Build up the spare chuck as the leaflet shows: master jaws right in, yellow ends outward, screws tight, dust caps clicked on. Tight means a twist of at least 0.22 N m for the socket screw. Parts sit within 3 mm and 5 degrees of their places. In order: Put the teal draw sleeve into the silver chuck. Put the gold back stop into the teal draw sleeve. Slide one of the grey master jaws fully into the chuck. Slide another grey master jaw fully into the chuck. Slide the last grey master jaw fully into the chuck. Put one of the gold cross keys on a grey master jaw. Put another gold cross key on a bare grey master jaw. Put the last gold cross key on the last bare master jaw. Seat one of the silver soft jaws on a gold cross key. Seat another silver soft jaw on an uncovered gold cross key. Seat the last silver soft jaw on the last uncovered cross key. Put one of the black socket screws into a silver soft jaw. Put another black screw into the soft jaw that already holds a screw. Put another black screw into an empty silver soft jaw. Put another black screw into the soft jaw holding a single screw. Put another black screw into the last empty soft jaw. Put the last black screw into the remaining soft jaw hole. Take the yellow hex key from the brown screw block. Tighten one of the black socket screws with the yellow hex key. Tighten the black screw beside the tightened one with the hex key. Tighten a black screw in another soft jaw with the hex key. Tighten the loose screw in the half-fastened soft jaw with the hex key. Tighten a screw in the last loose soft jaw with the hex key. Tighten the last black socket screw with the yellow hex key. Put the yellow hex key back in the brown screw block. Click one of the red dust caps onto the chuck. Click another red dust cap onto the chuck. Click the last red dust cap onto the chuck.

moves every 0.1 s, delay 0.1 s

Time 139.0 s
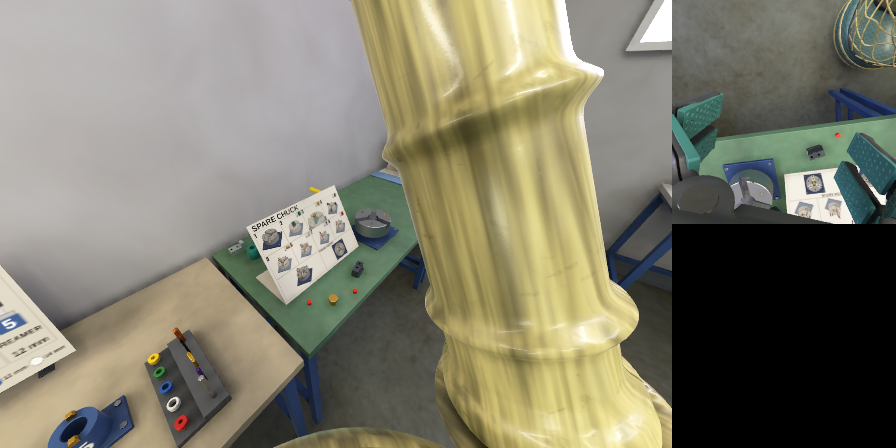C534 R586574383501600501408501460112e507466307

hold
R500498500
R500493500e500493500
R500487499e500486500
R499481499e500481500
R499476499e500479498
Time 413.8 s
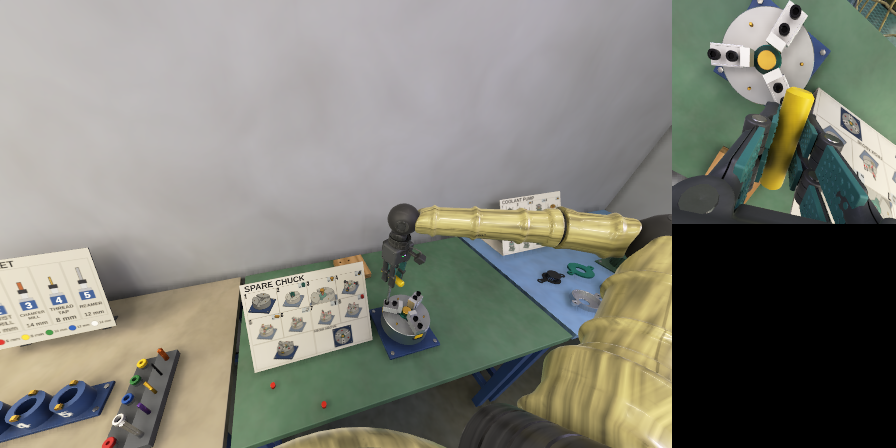C534 R548641382500600500417500444020e655565330

R500501499500512500500
R500499499500527500500
R500499499500542500500e501505499
R500499499500550500500
R500499499500552500500
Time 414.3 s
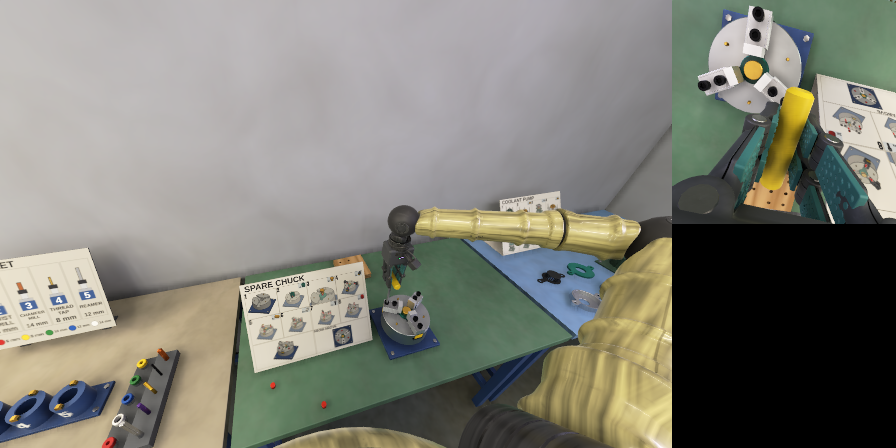C534 R548642381500600500400500490020e655566330

R500499499500551500500
R500499499500551500500
R500499499500552500500
R500499499500552500500
R499499499500551500500
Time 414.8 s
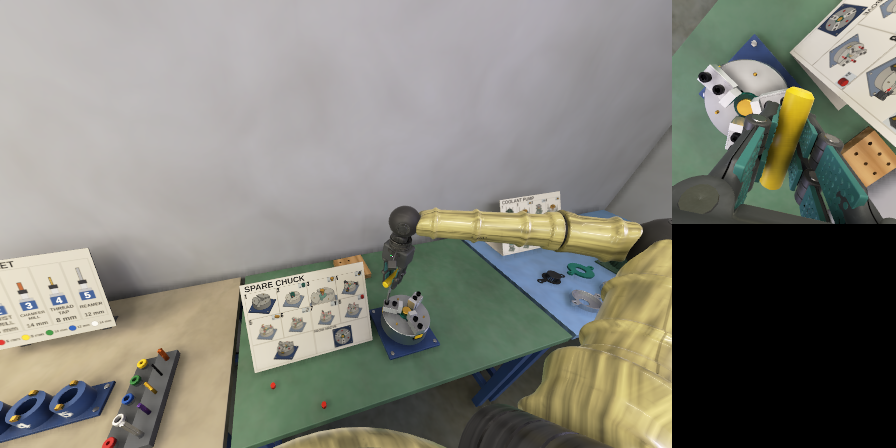C534 R549642381500600500436500577020e656566329

R499499499499551499500
R499499499500552499500
R499499498500552500500
R499499498500552500500
R499499499500552500500
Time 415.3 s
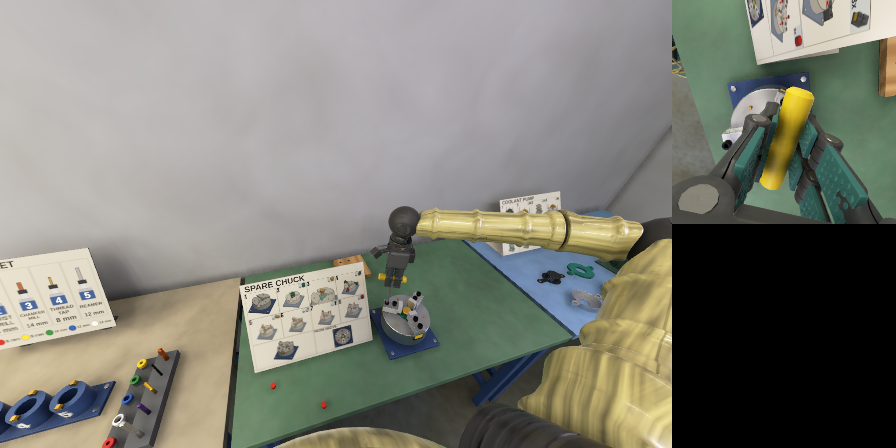C534 R548642381500600501527499596020e656566329

R499499499499551500500e500501500
R499499499499551500500
R499499499500552499500
R498499499499552499500
R498499499499552499500
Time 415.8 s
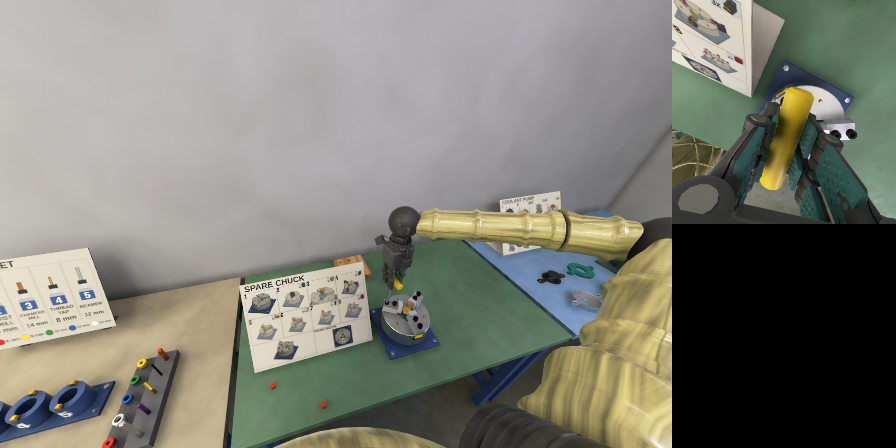C534 R548642380500600501595500532020e656566329

R499499500500552500500e500503500
R499499500500551500500
R499499500500551500500
R499499500499552499500
R499499500499552499500
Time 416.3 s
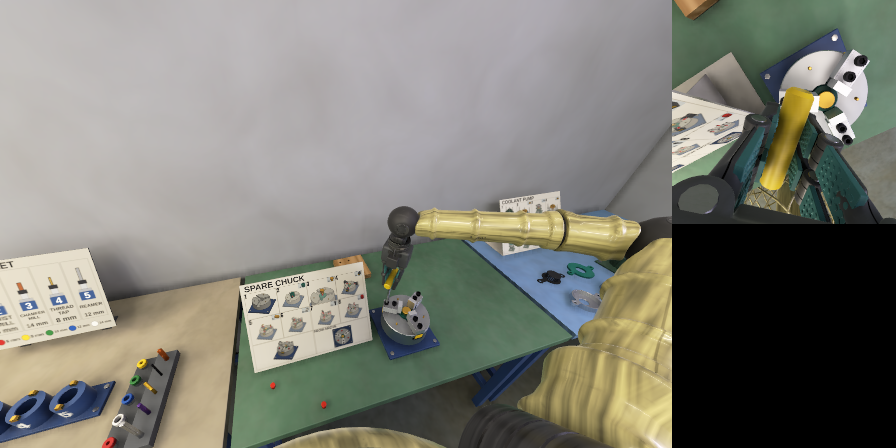C534 R547642381500600500580501440020e655566330

R499499500500552499500
R499499500500552500500
R500499500500551500500
R499498500499535500500
R499495500499510499500
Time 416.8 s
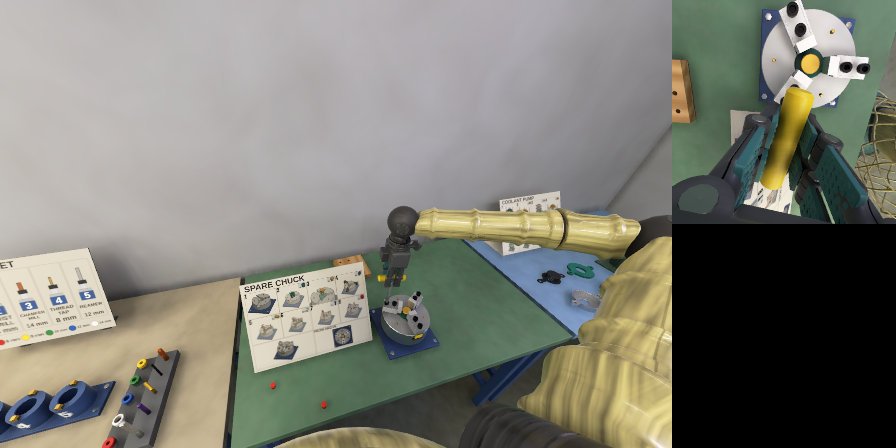C534 R548642381500600501499501400020e655565330

R499493499500493500500
R499494499500477500500
R500497498500461500500e500504500
R499499499500451500500
R499500499500449501500
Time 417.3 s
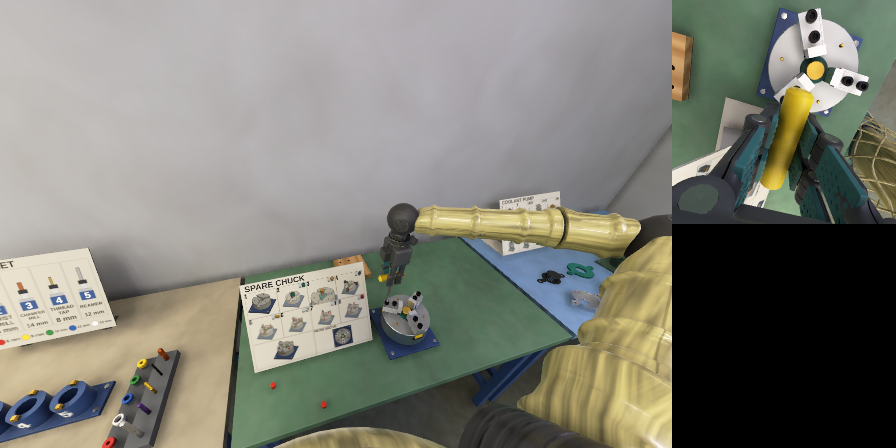C534 R548640381500600500536500407020e655565331

R500499499500449501500
R500499498501449500500
R500499498501449500500
R500499499500449500500
R500500500500448501500
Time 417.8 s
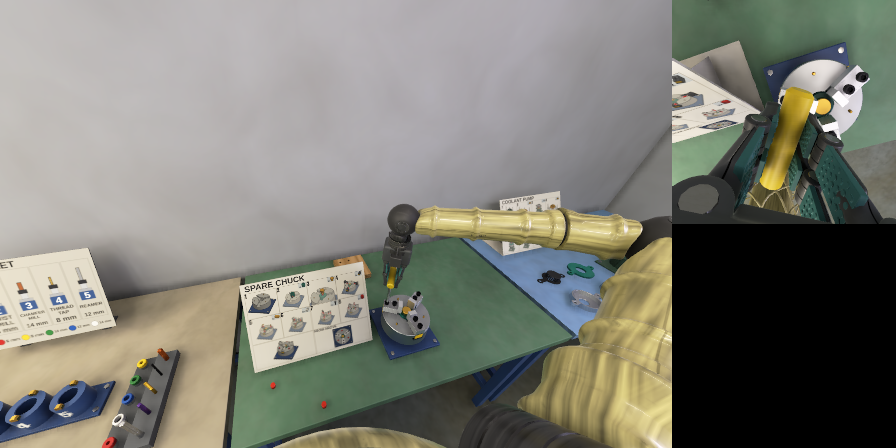C534 R548640380500600500597500477020e655565330

R500500499500448501500
R501499499500449500500
R501499499501449500500
R500499500500448500500
R500500500500448500500
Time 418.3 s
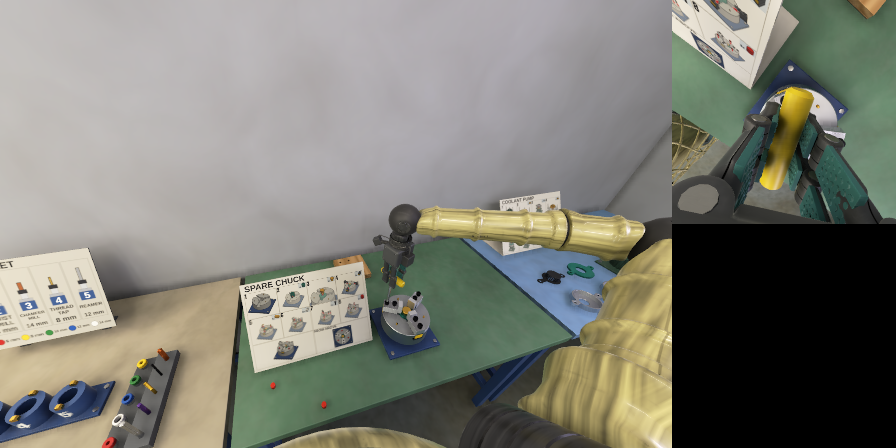C534 R548640380500600500574500567020e656566329

R500499501500449500500
R500499500500449500500e502503499
R500499500500448500500
R500500500500448500500
R499499501500449501500
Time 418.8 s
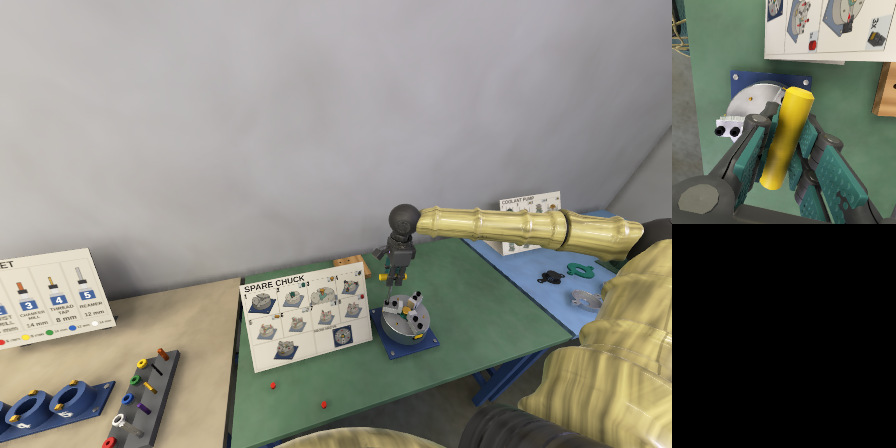C534 R549640381500600500486500599020e656566329

R499499501500449501500
R499499500501449500500
R499499500501448500500
R499499500500448500500
R499499500500449500500
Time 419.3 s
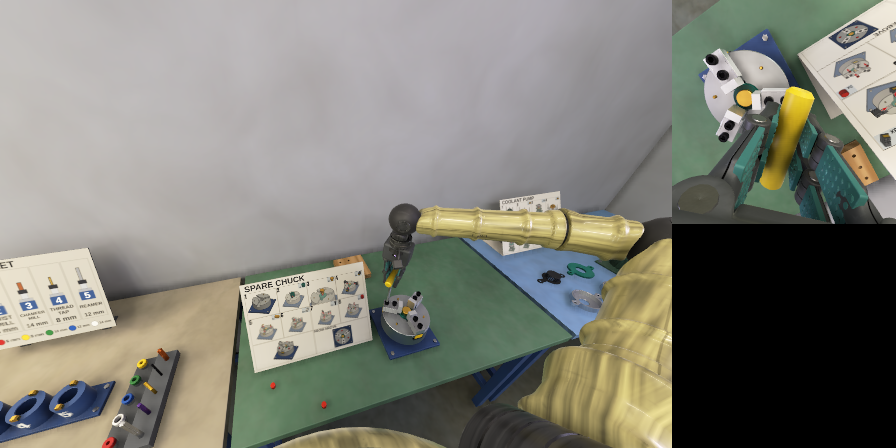C534 R548640381500600500416500554020e656566329

R498500500500449500500
R498500500500448500500
R498499500500448500500e500502501
R499499499500458500500
R500500499500479500500
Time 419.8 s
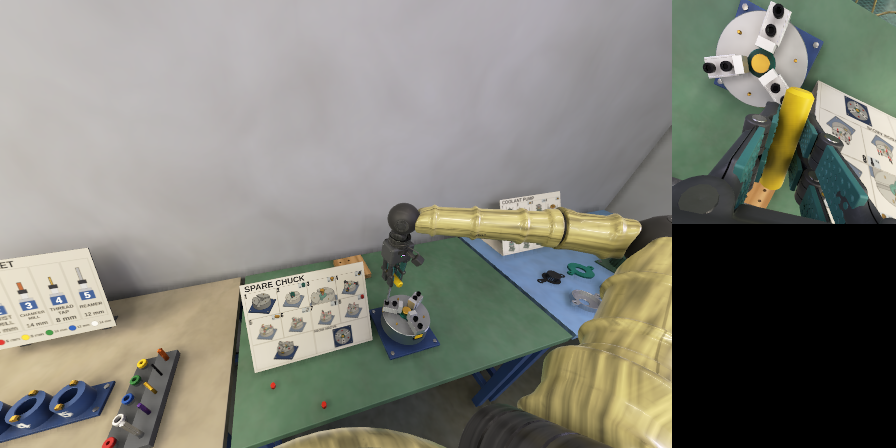C534 R548640382500600500408500461020e655565330

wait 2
R499499499500500500500
R499500499
R499501500
R499503500
R499503499500501500500
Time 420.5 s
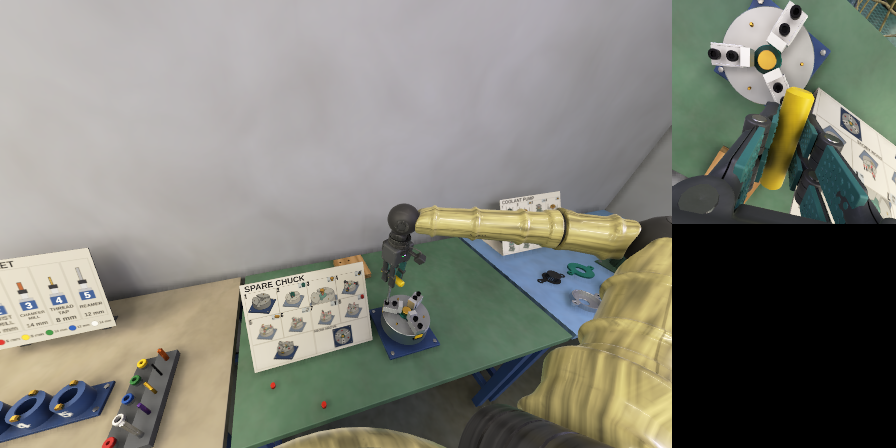C534 R548641382500600500417500444020e655566330

R500502499500505500500
R500501499500512500500
R500500500500527500500
R500499500500542500500
R500499499500550500500
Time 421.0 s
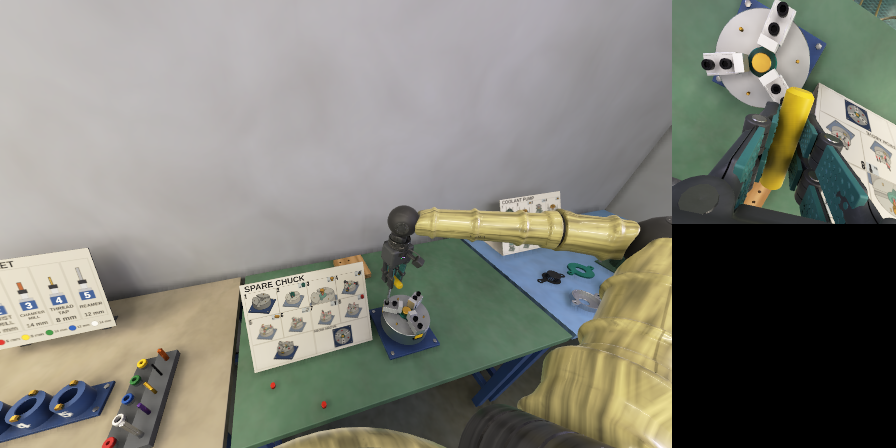C534 R548642381500600500407500463020e655566330

R500499499500551500500
R500499499500551500500
R500499499500552500500
R499499499500552500500
R499499499500552500500
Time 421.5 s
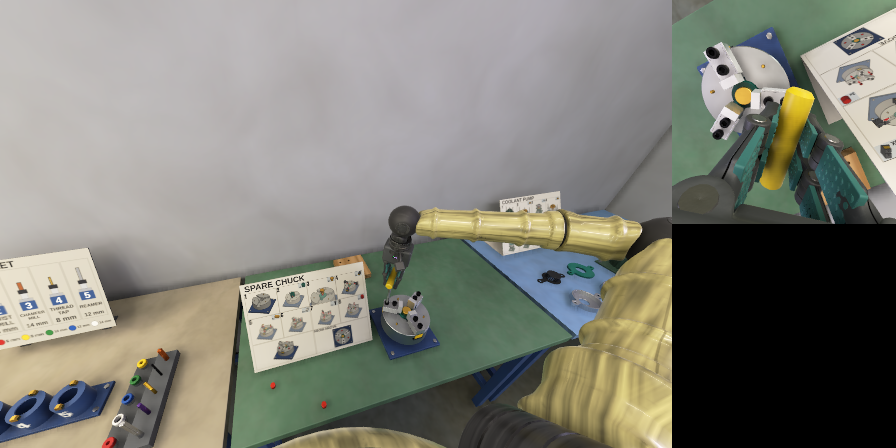C534 R548642381500600500416500555020e656566330

R499499499500552500500
R499499499500551500500e501504499
R499499499500551500500
R499499498500552500500
R499499499500552500500
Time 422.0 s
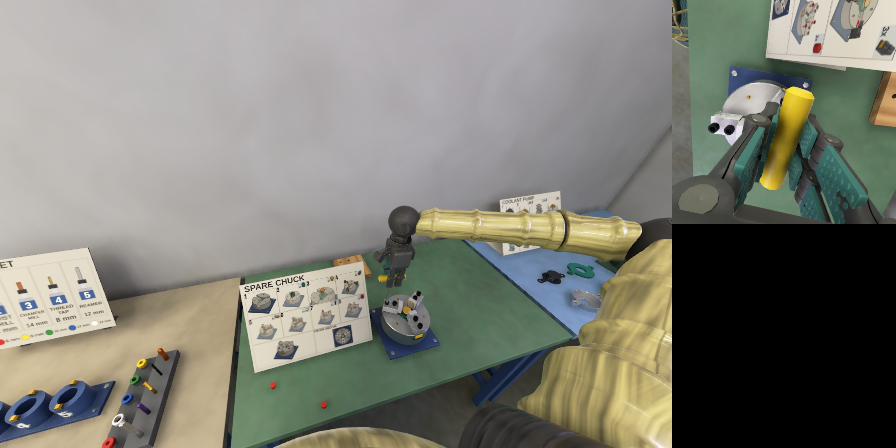C534 R548642381500600500497500600020e656566329

R499499499500552500500
R499499499500552500500
R499499499500551500500
R499499499499551500500
R498499499499552500500
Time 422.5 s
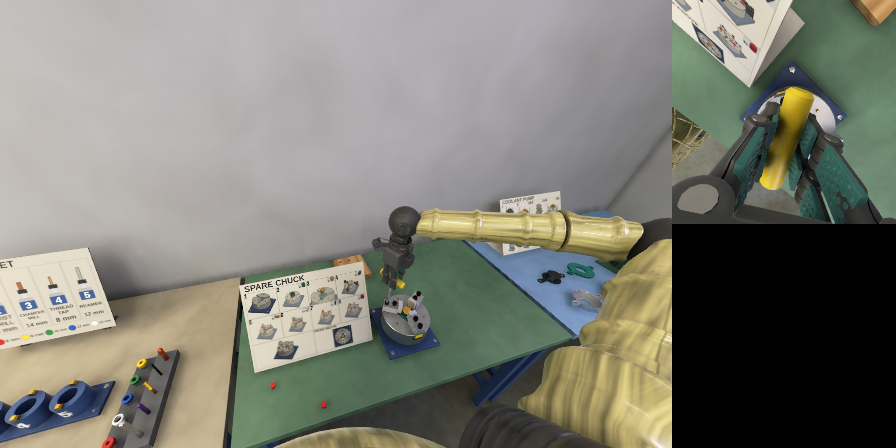C534 R548642380500600501581500558020e656566329

R498499499499550499500
R498499499500542499500
R499499499500533500500e500502500
R499499500500528500500
R499499500499528500500
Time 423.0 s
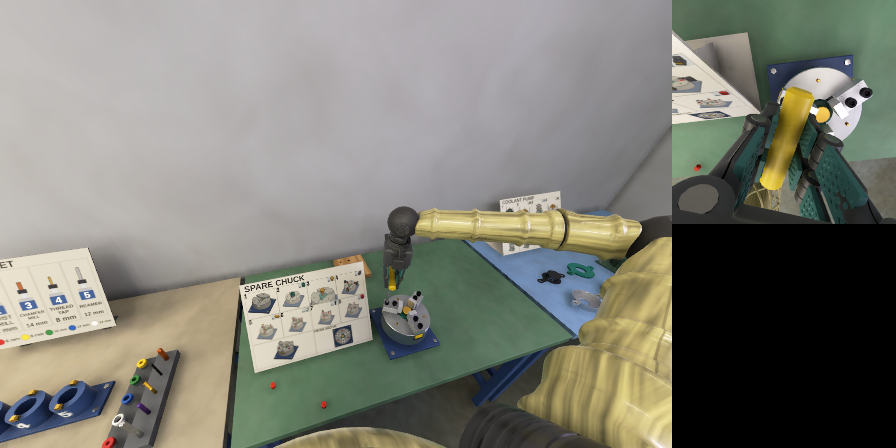C534 R548642380500600501598500480020e656566330

R499499500499528500500
R499499499500527500500
R499499499500495500500
hold
hold
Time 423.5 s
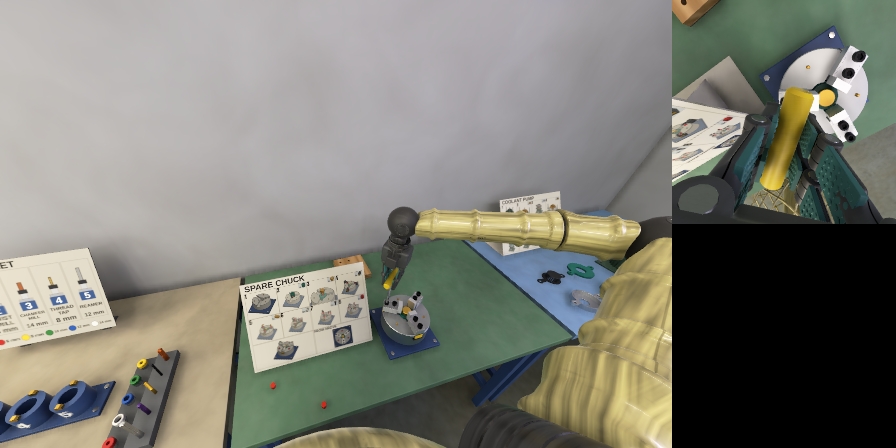C534 R548642381500600501586500450020e655565330

hold
hold
R499499499500504500500
R499499500500508500500
R499499500500509500500
